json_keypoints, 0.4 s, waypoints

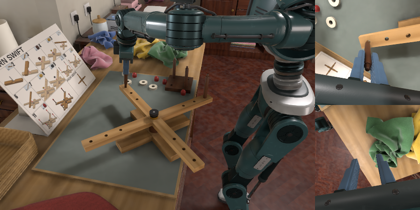R 422 -319 249, 0 0 -100, 97 -24 0, 34. L 572 112 178, 15 -17 -97, -26 94 -20, 13. Base. Camera 272 927 645, 17 -79 -59, -98 -21 0
{"right": {"points": [421.2, -319.2, 369.2, 395.7, -313.0, 249.0, 447.7, -325.8, 249.3]}, "left": {"points": [553.6, 132.4, 294.8, 567.8, 127.8, 174.7, 576.4, 97.1, 181.3]}, "base": [0.0, 0.0, 0.000]}

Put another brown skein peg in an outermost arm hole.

{"left": {"points": [551.8, 134.0, 292.3, 567.7, 123.5, 173.4, 573.0, 104.4, 177.5]}}
